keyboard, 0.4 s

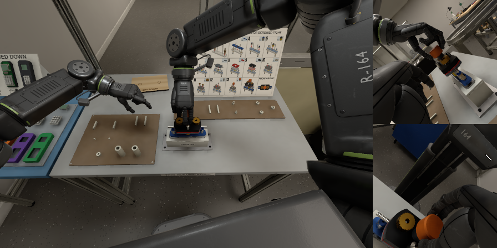R 5 370 308, 0 100 0, 0 0 -100, 30, tips 12 17 105, 20 60 106, 5 60 105, -9 34 55, -18 32 50. L -164 401 364, 43 90 -6, -89 43 12, 46, tips 12 1 103, 13 -79 103, 5 -36 62, -8 -33 55, -18 -32 50. Base. Head -13 53. Camera 534, 0 80 59, 100 0 0

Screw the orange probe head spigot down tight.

R> f1 e43 x18 thumb 2 12 -3 index -1 -6 -2 middle 0 -7 -2 ring 0 0 -3 little 1 1 -3 L> x1
